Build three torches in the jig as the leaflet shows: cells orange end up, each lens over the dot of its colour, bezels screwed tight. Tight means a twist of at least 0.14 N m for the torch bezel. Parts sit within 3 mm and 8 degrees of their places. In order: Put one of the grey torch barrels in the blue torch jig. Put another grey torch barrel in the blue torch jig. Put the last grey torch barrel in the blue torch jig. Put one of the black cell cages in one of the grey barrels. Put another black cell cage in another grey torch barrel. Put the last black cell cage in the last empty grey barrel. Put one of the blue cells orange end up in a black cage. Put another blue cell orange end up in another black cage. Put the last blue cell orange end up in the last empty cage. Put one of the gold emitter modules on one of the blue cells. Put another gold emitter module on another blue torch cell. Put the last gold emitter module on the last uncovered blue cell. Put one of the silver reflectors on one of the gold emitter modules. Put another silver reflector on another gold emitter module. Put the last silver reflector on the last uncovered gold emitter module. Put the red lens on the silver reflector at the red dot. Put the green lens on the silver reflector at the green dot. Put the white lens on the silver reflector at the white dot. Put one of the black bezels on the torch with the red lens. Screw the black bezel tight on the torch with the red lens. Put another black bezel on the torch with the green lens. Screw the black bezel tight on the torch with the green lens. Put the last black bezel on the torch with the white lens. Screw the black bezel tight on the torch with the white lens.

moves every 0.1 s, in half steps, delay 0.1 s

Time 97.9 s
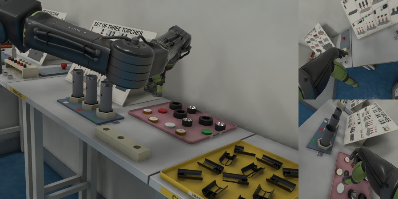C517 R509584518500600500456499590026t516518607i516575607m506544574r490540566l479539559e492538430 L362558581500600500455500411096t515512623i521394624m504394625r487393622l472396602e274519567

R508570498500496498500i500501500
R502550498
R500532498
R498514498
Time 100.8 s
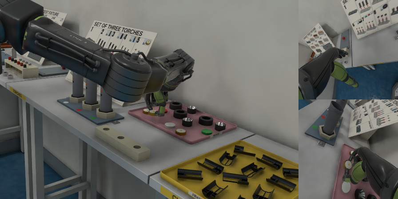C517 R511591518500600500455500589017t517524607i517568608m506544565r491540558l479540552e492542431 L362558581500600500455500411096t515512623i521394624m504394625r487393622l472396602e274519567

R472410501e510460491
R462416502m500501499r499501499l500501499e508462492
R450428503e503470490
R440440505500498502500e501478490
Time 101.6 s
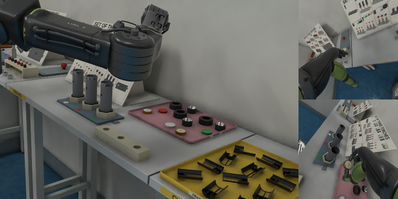C517 R485565521501600500454500589017t517524607i517568608m506545563r490543556l478541551e493531428 L362558581500600500455500411096t515512623i521394624m504394625r487393622l472396602e274519567

R418502506
R440518505
R464526502
R484526501
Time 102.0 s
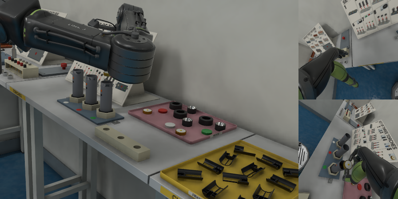C517 R472568522500600500454500589017t517524607i517568608m506545563r490543556l478541551e493534429 L362558581500600500455500411096t515512623i521394624m504394625r487393622l472396602e274519567

R496514500
hold
R500498498
hold
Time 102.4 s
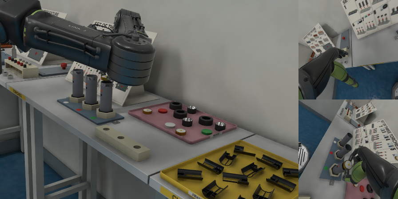C517 R471570522500600500454500589017t517524607i517568608m506545563r490543556l478541551e493534429 L362558581500600500455500411096t515512623i521394624m504394625r487393622l472396602e274519567

hold
R500502498t500503499i501495498
R502508500498500500500t500502499m500500501r500500501l500500501
R502510502
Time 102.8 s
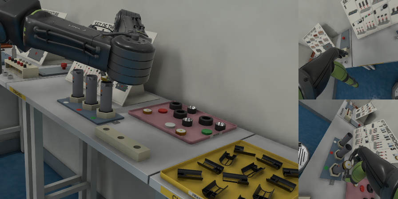C517 R472571522500600499454500589017t517524607i517568608m506545563r490543556l478541551e493535429 L362558581500600500455500411096t515512623i521394624m504394625r487393622l472396602e274519567

R500510502m500500502
R500506500i501496499r500499501l501500501
R498502500t500501499i501497499l500500501
R498502498i500499500m500500499r499500500
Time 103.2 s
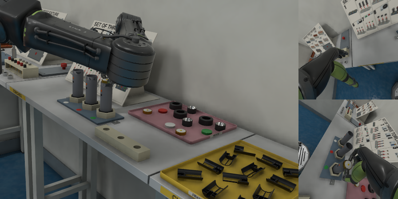C517 R472573523500600499454501589017t517524607i518568608m506545565r490542557l478541552e493536429 L362558581500600500455500411096t515512623i521394624m504394625r487393622l472396602e274519567

Rt500499500i500501500r500501499l500500499
Rt499496500i499503500l500500499
Ri499503500
hold
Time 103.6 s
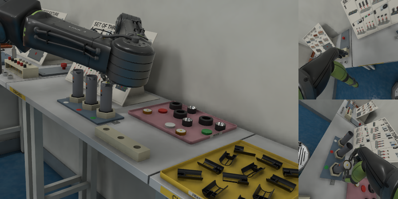C517 R472574523500600499454501589021t516521607i517570607m506545564r490543557l478541551e493535429 L362558581500600500455500411096t515512623i521394624m504394625r487393622l472396602e274519567

Ri500502500
R500498500t500497500i499506500m500500502r500499501l500500501
R500486500i499507501m500499505r500498504l500500503
R502472498t500498500i499504500m500500506r500499504l501499503
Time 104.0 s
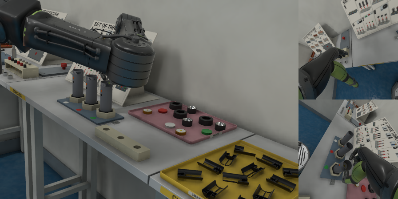C517 R472572523500600499454501589027t516518607i516576608m506544567r490541559l478541553e493535429 L362558581500600500455500411096t515512623i521394624m504394625r487393622l472396602e274519567

R516464491i500501500m500500506r500499503l501498506
R531464484500502500500i500499500m500500505r500498504
R553478475m500499504
R570496466500502500500r500499503l500500502
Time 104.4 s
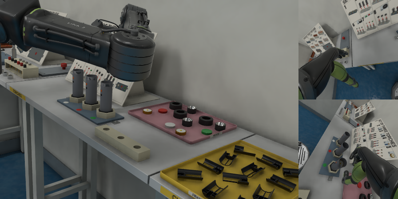C517 R481566519500600499455501589027t516518607i516576608m506543573r490539563l478539558e493529426 L362558581500600500455500411096t515512623i521394624m504394625r487393622l472396602e274519567

R582512462500504500500r500500502
R586522461500504500500
R588526461500504498500r500501501
R586528461500504498500r500501501
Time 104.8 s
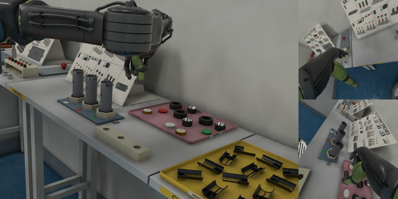C517 R498571511500600499457501590027t516518607i516576608m506543574r490540565l478539559e491516420 L362558581500600500455500411096t515512623i521394624m504394625r487393622l472396602e274519567

R586528461500504500500
R584530460500504500500
R582534462500504498500
R578540464500504498500
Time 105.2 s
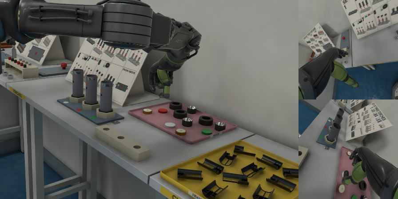C517 R517578502500600500460500592027t516518607i516576608m506543574r490540566l478539559e491517420 L362558581500600500455500411096t515512623i521394624m504394625r487393622l472396602e274519567

R568546468
R557554473500502498500
R539558482
R523556489498502498500
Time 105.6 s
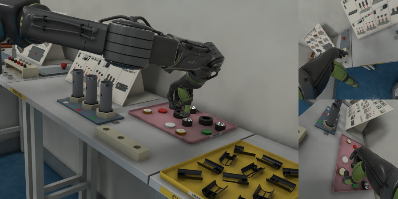C517 R530590496500600501461499592027t516518607i516576608m506543574r490540566l478539559e492528423 L362558581500600500455500411096t515512623i521394624m504394625r487393622l472396602e274519567

R510542495
R502528498
R500512498
R498502498
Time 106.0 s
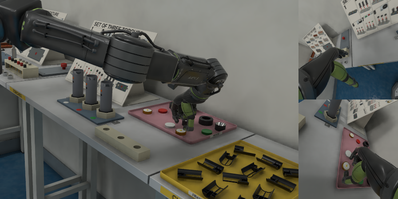C517 R532597496500600500462500592027t516518607i516576608m506543574r490540566l478539559e492533425 L362558581500600500455500411096t515512623i521394624m504394625r487393622l472396602e274519567

hold
hold
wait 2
R500508504
R502516506
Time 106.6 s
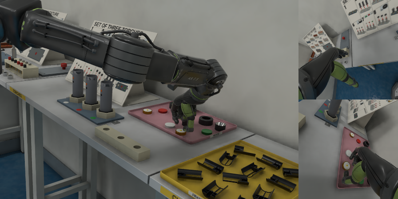C517 R532597496500600500462500593027t516518607i516576608m506543574r490540566l478539559e492534425 L362558581500600500455500411096t515512623i521394624m504394625r487393622l472396602e274519567

R500518504
R500516502t501505500i501495500
R500510500
R498504500i501495500
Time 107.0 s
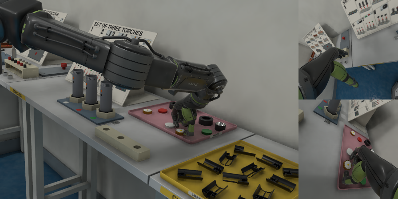C517 R533602496500600500462500593023t517520607i517573608m506543574r490540566l478539559e492537427 L362558581500600500455500411096t515512623i521394624m504394625r487393622l472396602e274519567

Ri500495500
Rt500501500i500495500
hold
Rt499500499i500499499
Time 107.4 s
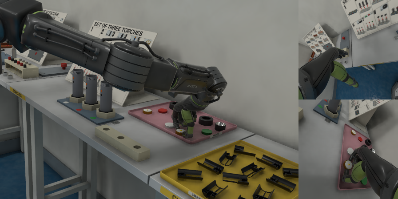C517 R533602496500600500462500593018t517522607i517568608m506543574r490540566l478539559e492537427 L362558581500600500455500411096t515512623i521394624m504394625r487393622l472396602e274519567

Rt500503498i501497498m500500498r500500498l501500498
Rt500504498m500500497r500500497
Rt501505499i501495499m500500497l501500497
Rm500500497r500500497
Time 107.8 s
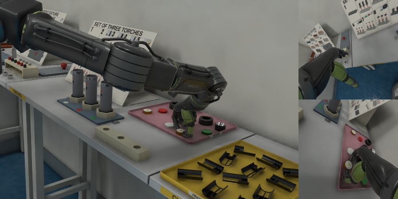C517 R533602496500600500462500593017t517524606i518568607m506543571r490540564l479539558e492537427 L362558581500600500455500411096t515512623i521394624m504394625r487393622l472396602e274519567

R498490500t500504499m500500497r500500497l500500498
R498482500m500500497l500500498
R494466498m500500497r499500497l500501498
R488452497
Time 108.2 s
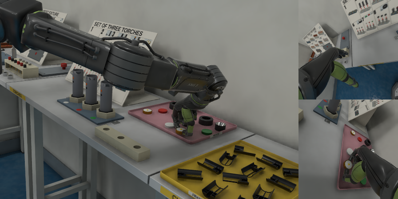C517 R533600496500600500462500593016t518524607i517568608m506543568r491540561l479540555e492535426 L362558581500600500455500411096t515512623i521394624m504394625r487393622l472396602e274519567

R470440492m500500497r500501497l500501498
R447436487
R427442484e486364467
R413454482i501494498m500501498r500501498l500501498
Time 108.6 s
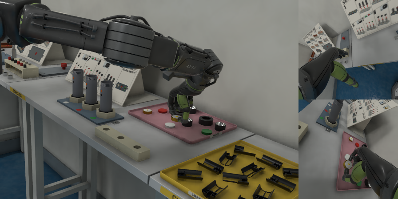C517 R524588495501600499462501592016t518524607i517568608m506543565r490541558l479541553e490513419 L362558581500600500454500411096t515512623i521394624m504394625r487393622l472396602e274519567

R411460491
R414462504
R415458522m500501499r499502499e479460483
R418454536e488472495
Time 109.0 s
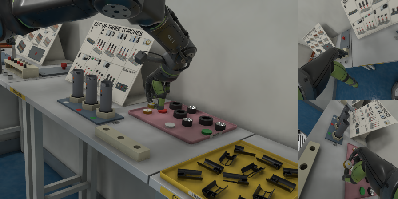C517 R505579494501600499462501593017t518524607i518568608m506544563r490542556l478542551e485496415 L362558581500600500455500411096t515512623i521394624m504394625r487393622l472396602e274519567

R422454548e495472510
R425456556500500502500e501472522
R429456564e508478534
R433456568e508470544
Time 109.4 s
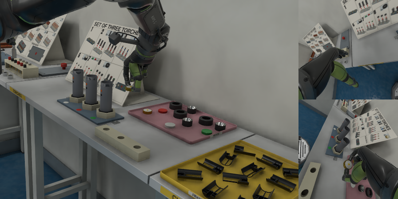C517 R488570506500600499462501593017t518524607i518568608m506545562r490543555l478542551e485490420 L362558581500600500455500411096t515512623i521394624m504394625r487393622l472396602e274519567

R435456567e505460554
R435456565e499452560
R435456565e491446567
R435460565e486446571
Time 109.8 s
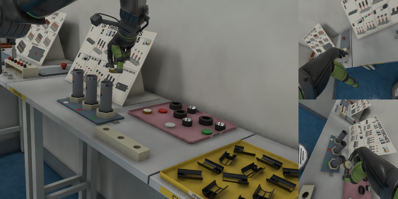C517 R472559522501600499462501592017t518524607i518568608m506545562r490543555l478542551e485479434 L362558581500600500455500411096t515512623i521394624m504394625r487393622l472396602e275519567

R441474561e484452571
R447488555e488468569
R456510544e499490560
R466528534e505504556
